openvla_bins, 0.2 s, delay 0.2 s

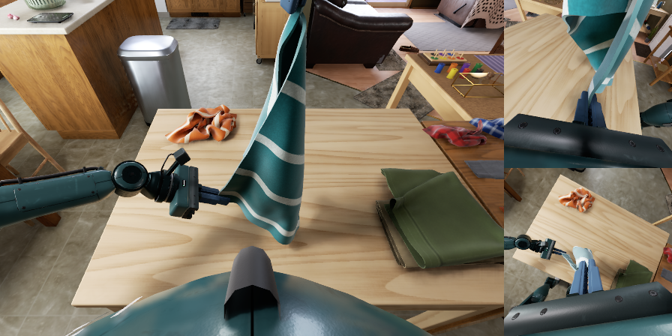R 50 -201 283, -9 29 95, 77 -58 25, 4. L -67 73 577, 84 24 49, 15 76 -64, 3. Base. Head 0 48. Camera 1420, 0 -67 -74

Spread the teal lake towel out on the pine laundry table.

127 125 133 125 126 138 15 106 116 126 132 120 132 0 128 128 128 128 128
